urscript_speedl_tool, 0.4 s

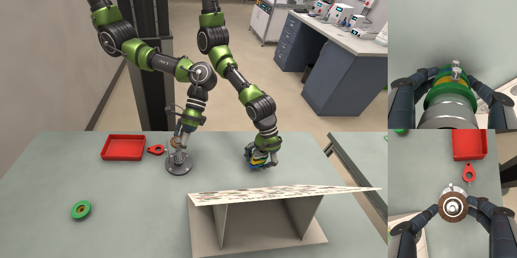R -33 490 434, -34 94 -1, -3 0 100, 50, tips 0 -33 145, 12 34 146, -12 33 146. L 280 604 436, -6 100 -5, 74 1 -68, 49, tips 0 33 145, 12 -33 146, -12 -34 146. Base. Camera 1482, 3 70 71, 100 -4 0

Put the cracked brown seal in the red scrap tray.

speedl(in_tool([0.062, 0.010, -0.083, -0.03, -0.04, 0.17]), a=5) # right
rq_move(184) # right
set_thumb([0.000, 0.000, 0.000]) # right
set_index([0.000, 0.000, 0.000]) # right
set_middle([0.000, 0.000, 0.000]) # right
speedl(in_tool([0.000, 0.000, 0.000, 0.00, 0.00, 0.00]), a=5) # left
rq_move(185) # left
set_thumb([0.000, 0.000, 0.000]) # left
set_index([0.000, 0.000, 0.000]) # left
set_middle([0.000, 0.000, 0.000]) # left
set_base([0.000, 0.000, 0.000])
